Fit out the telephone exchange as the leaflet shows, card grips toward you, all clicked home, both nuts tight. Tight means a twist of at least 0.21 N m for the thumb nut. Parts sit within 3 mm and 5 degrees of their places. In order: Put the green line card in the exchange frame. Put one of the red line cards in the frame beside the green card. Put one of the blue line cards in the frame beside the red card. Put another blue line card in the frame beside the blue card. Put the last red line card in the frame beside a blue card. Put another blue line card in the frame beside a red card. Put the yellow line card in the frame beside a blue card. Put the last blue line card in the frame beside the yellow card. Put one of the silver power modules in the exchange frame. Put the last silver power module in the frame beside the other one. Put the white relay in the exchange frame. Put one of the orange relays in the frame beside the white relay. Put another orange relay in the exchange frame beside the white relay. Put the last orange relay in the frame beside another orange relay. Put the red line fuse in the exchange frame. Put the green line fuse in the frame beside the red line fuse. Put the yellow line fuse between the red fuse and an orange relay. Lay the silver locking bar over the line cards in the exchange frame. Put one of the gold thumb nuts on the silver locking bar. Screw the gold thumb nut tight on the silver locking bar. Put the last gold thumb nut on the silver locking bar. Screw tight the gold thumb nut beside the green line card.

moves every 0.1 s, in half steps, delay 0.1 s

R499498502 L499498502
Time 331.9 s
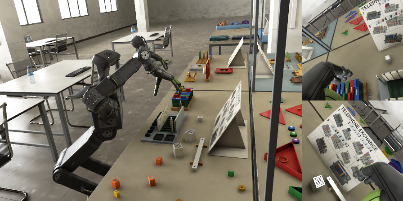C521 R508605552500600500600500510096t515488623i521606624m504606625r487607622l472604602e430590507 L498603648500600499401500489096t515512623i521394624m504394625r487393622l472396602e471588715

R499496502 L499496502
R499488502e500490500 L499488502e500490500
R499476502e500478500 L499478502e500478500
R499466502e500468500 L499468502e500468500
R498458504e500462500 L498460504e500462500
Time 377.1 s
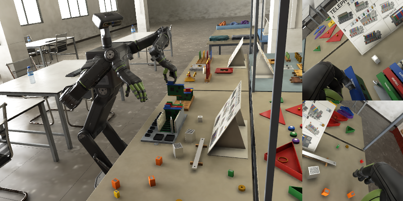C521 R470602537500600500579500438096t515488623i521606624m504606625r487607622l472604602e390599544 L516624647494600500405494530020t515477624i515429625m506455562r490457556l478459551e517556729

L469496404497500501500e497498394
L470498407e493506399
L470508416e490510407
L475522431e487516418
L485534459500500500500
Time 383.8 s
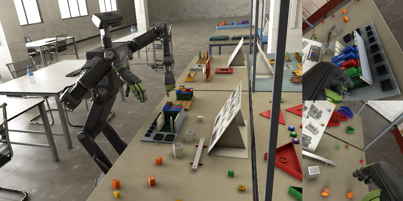C521 R470602537500600500579500438096t515488623i521606624m504606625r487607622l472604602e390599543 L512648667498600504506496600036t514489625i515419625m506456574r490460566l478461560e511554751

L509500536500534500500e495580563
L519502547500546500500e491588563
L527502555500554500500
L533500555500558500500
L536500552500560500500
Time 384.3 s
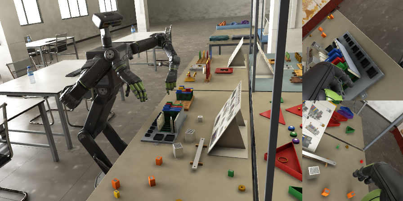C521 R470602537500600500579500438096t515488623i521606624m504606625r487607622l472604602e390599544 L518648680500600504547496588036t514489625i515419625m506456574r490460566l478461560e509572764

L542502550501558498500
L547502548501558498500e515510474
L549502549500558500500e518504467
L549502549501558498500e520506463
L551504550501560498500e518506462
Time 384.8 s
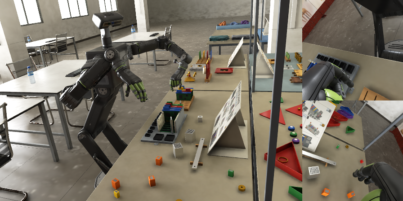C521 R470602537500600500579500438096t515488623i521606624m504606625r487607622l472604602e390599544 L532649694502600502589497546036t514489625i515419625m506456574r490460566l478461560e512576758

L549504549501560498500e520508458
L550504547501558498500e518504458
L550502547501558498500
L551504550503558497500
L549510549503556497500
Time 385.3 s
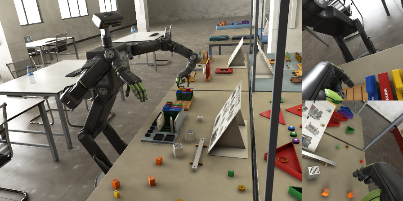C521 R470602537500600500579500438096t515488623i521606624m504606625r487607622l472604602e390599544 L544650706503600500600497499036t514489625i515419625m506456574r490460566l478461560e516578749

L546522545502554496500
L535534534501542498500
L519544517503522499500e505520472
L506536507e504512480
L499516502
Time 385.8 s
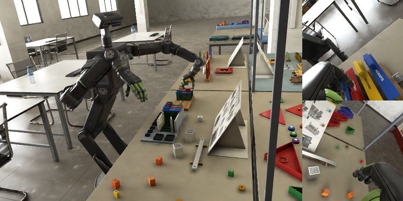C521 R470602537500600500579500438096t515488623i521606624m504606625r487607622l472604602e390599544 L552659713503600500595497469036t514489625i515419625m506456574r490460566l478461560e518582742

L499502502
hold
hold
L498498499
L496498498
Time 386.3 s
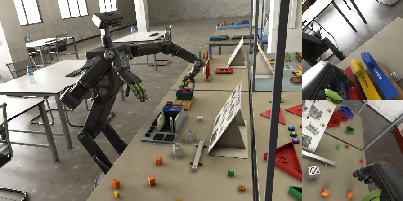C521 R470602537500600500579500438096t515488623i521606624m504606625r487607622l472604602e390599544 L552660713504600500595497469036t514489625i515419625m506456574r490460566l478461560e518583742

L496498498
hold
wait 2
Lt500489500i500512500
hold
Lt501489500i501507500
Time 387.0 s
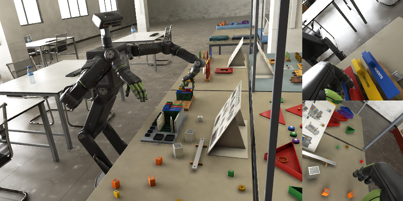C521 R470602537500600500579500438096t515488623i521606624m504606625r487607622l472604602e390599544 L552659712504600500595497469027t514483625i515425626m506456574r490460566l478461560e518582742

Lt500496500i501500500
Lt500500499i500505499
Lt501496499i501511498m500500498r500500498l501500499
Lt501490498i501515497m500500497r500500497l501500497
Lt501487497m500500497r500500497
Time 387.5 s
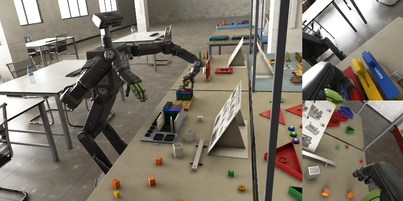C521 R470602537500600500579500438096t515488623i521606624m504606625r487607622l472604602e390599544 L552659712504600500595497469021t515479624i515430625m507456573r490460565l479461559e518582742

L497482501t501486497i501513497m500500497r500500497l501500497
L497452503t501486497m500500497r500500497
L498422504i502513497m500500497r500500497l500500498
L499404502m500500497r500500497l500500498
L483404504500492500500e486450527
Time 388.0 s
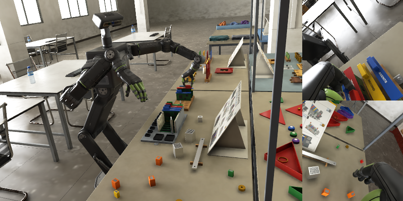C521 R470602537500600500579500438096t515488623i521606624m504606625r487607622l472604602e390599544 L552648712504600500595496469020t515478624i515431625m507456568r490460560l479461555e517576745

L458414513500476500500m500500497r500499497l500499498e479452550
L436436523500462500500e465468577
L418458528500450500500e454486593
L411474532499444502500m500499498r499499499l500499499e443492598
L411478530497442501500
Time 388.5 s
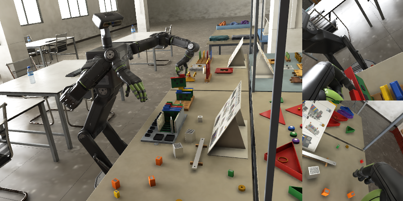C521 R470602537500600500579500438096t515488623i521606624m504606625r487607622l472604602e390599544 L536630717505600502600495500020t515478624i515431625m507456564r490459557l479460552e507567766

L417480517499442502500
L428482502499442502500r500498499l500499499
L438484487500442500500
L446488473499442502500
L457490458499442502500
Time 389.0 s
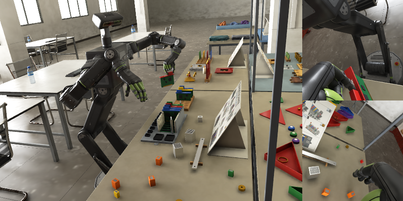C521 R470602538500600500579500438096t515488623i521606624m504606625r487607622l472604602e390599543 L517625717504600504585494552020t515478624i515431625m507455563r490457556l478458551e492570784

L464492446500442500500e480498516
L473494434498442499500e491490505
L482496425498444499500
L488496417498444499500
L493496408498442499500
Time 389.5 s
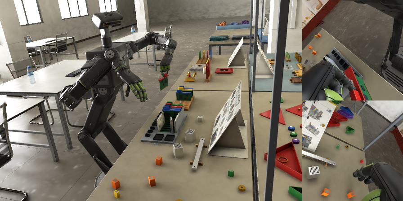C521 R470602537500600500579500438096t515488623i521606624m504606625r487607622l472604602e390599543 L509624697501600506541494591020t515478624i515431625m507455563r490457556l478458551e492568783

L497498405498442499500e538464455
L495498404498444499500e543450440
L494498406498444499500
L494498411498446499500
L493498414499448497500
